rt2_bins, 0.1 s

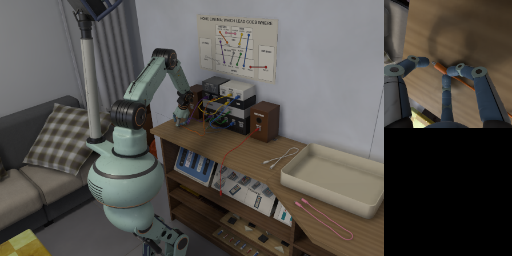R 513 291 5, 4 34 -94, -11 -93 -35, 27, tips 0 -48 141, 8 1 136, -8 1 136. Base. Camera -715 -1109 923, 61 65 -45, 70 -71 -7

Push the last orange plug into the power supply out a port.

0 128 128 129 128 128 128 233 128 128 128 128 128 128 128 128 128 128 128 128
